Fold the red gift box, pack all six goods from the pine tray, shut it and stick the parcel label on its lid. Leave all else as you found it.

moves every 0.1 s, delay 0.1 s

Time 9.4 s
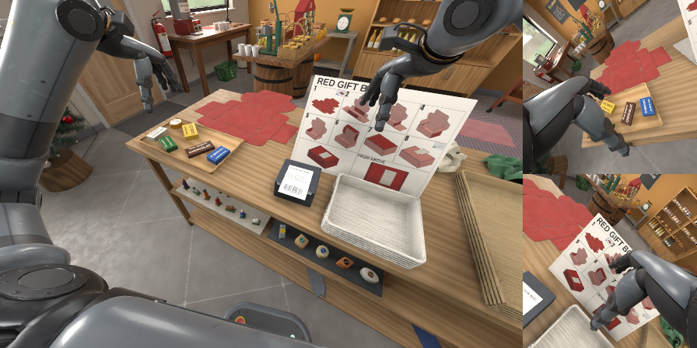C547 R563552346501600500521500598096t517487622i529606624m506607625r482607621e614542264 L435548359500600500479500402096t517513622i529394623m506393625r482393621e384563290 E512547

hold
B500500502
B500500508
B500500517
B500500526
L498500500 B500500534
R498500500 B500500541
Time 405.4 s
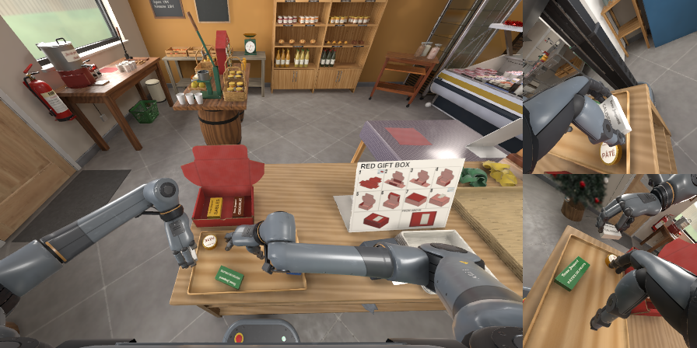C546 R480652304500600500406500534096t517487622i529607623m506607624r487540567e591601275 L432648306500600500445500584074t516498624i528407625m506407625r487458557e379586257 E500546

R487504482500501500500 L485497514500485500500
R487505482500501500500 L485497513500485500500
R486507483500501500500 L485497513500485500500
R486510484 L486497514500485500500
R486512486 L486497514500486500500
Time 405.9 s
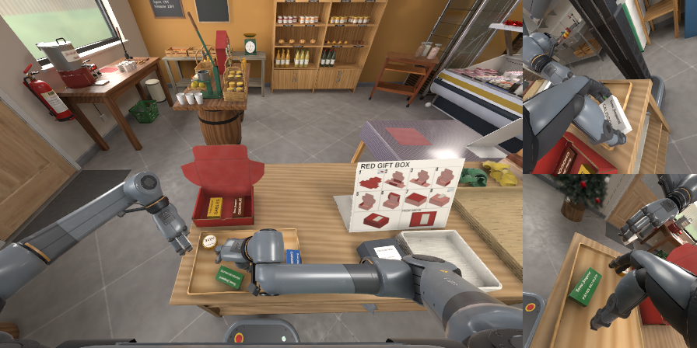C546 R473655295500600500406500535096t517487622i529607623m506607624r487540567e586607273 L425647313500600500425501566074t518498624i528407625m506407625r486457556e378585255 E500546

R488514489 L485498513501486500500
R491515492 L486498512501486500500
R494515493 L488497511500487501500
R496513496 L491498509500490501500
R499510499 L494499506500493500500
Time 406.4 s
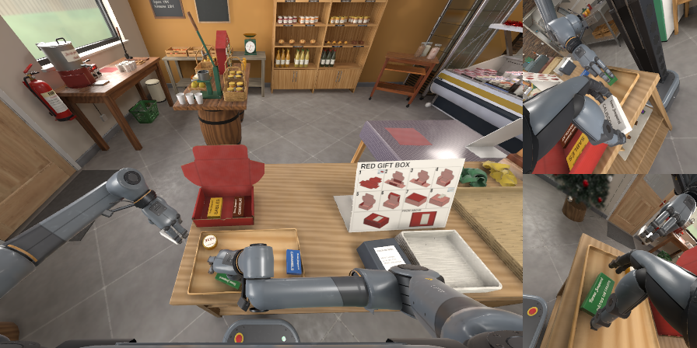C546 R468663290500600500406500535096t517487622i529607623m506607624r487540567e581612269 L418646320500600500410500545074t518498624i528407625m506407625r486457556e377584254 E500546

R500505500 L497499503500496500500
hold
hold
hold
hold
L500500500
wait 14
Lt502467497
hold
hold
hold
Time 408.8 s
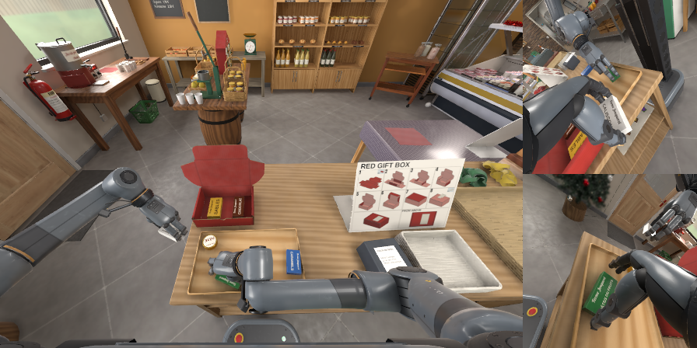C546 R468665290500600500406500535096t517487622i529607623m506607624r487540567e580613268 L416646322500600500408500540074t517498624i528407625m506407625r486457556e376583253 E500546

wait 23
R500501500
R500504500
R501507500500500501500
R501508500
R501509500501500501500
R501509500
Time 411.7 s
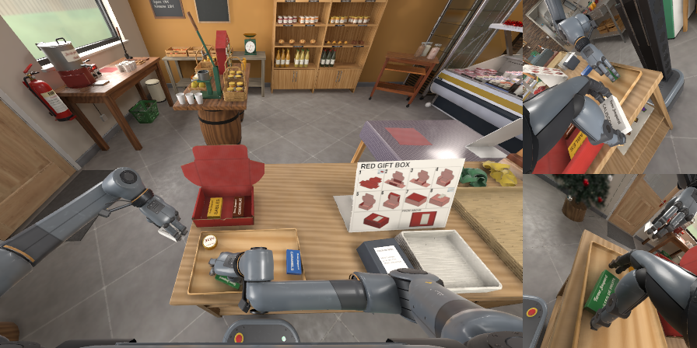C546 R468668290499600500406499535096t517487622i529607623m506607624r487540567e580614267 L416646322500600500408500540074t517498624i528407625m506407625r486457556e376583253 E500546

R501508500
R500504500500500501500
R500501500
hold
hold
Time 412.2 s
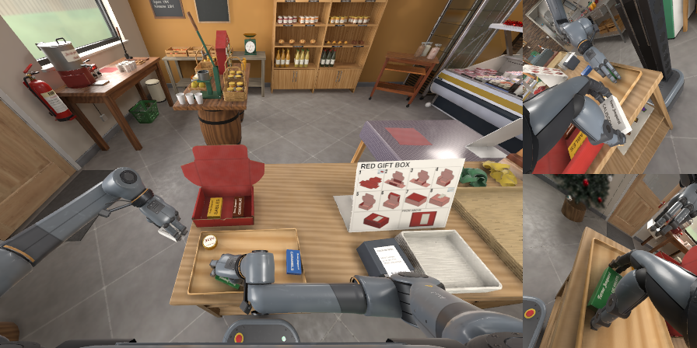C546 R468671290498600501406498535096t517487622i529607623m506607624r487540567e580614266 L416646322500600500408500540074t517498624i528407625m506407625r486457556e376583253 E500546

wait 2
Rt500512502i499491501m500495500
hold
Ri499492501m500495500
Rt500501500i500499500m500495500
Ri500499501m500495500
Rm500495500
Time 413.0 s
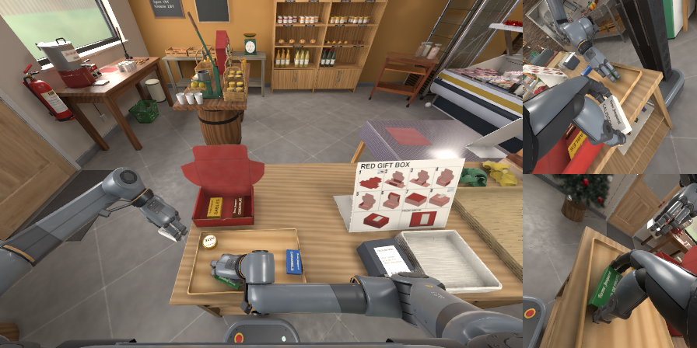C546 R468671290498600501406498535088t517495623i528600624m506599624r487540567e580614266 L416646322500600500408500540074t517498624i528407625m506407625r486457556e376583253 E500546

Rt500513502i499492502r500500499
Rt501527502i499486502m500491501r500500497
Rt502538499i499481501m500485500
Rt502536499m500484500r500500497
Rr500500497
Rr500500497
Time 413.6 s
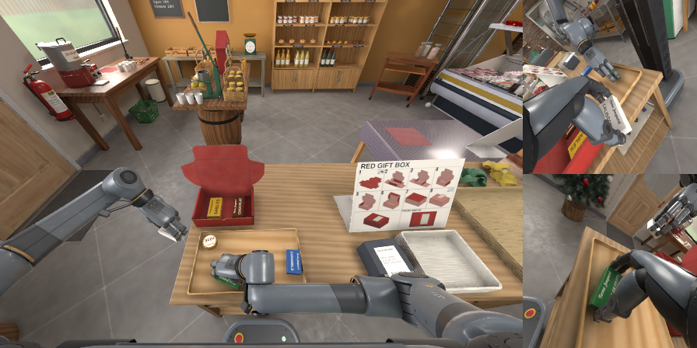C546 R468671290498600501406498535084t516498624i528598624m506599625r487540563e580614266 L416646322500600500408500540074t517498624i528407625m506407625r486457556e376583253 E500546

Rr500500497
hold
Rt503534499r500501497
hold
hold
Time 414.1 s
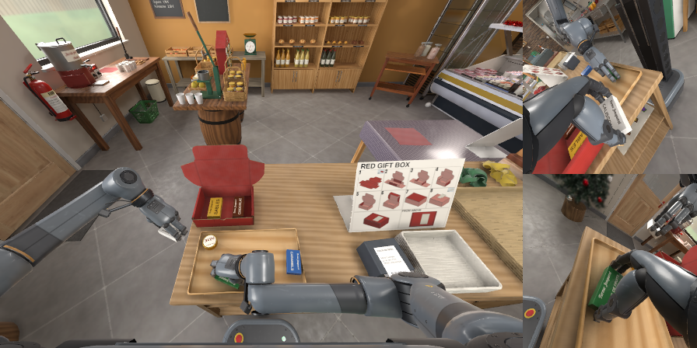C546 R468671290498600501406498535084t516498624i528598624m506599625r487541559e580614266 L416646322500600500408500540074t517498624i528407625m506407625r486457556e376583253 E500546

R500489500r500501498
R500478500500501500500
R499470506500504500500e501495509
R498466515500508500500
R497466522500512500500
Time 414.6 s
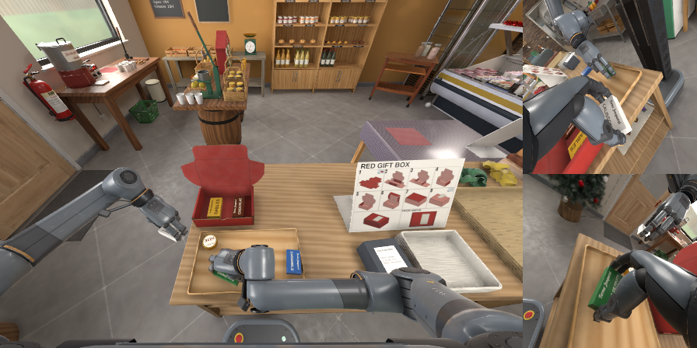C546 R468661293498600501408498539084t516498624i528598624m506599625r487542556e581613268 L416646322500600500408500540074t517498624i528407625m506407625r486457556e376583253 E500546

R495469526500515500500 L500500500
R495477530500516500500
R495485531500516500500
R495492531500516499500
R494495531500516499500
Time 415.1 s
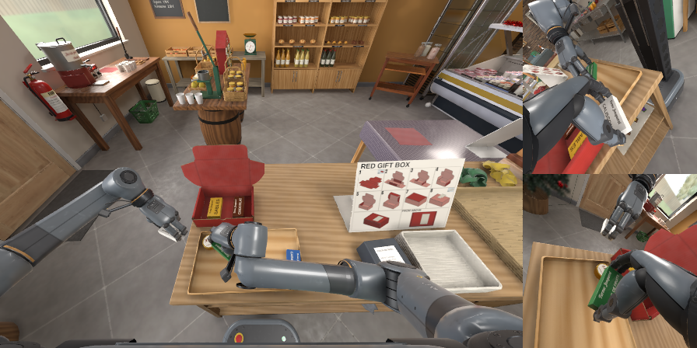C546 R466648308498600501423498564084t516498624i528598624m506599625r487542556e574614272 L416646321500600500408500540074t517498624i528407625m506407625r486457556e376583253 E500546

R494496531501516500500
R495496530501516500500t504534499r500501500
R495496531501517500500e480499508
R494496531501517500500
R494497533501516500500
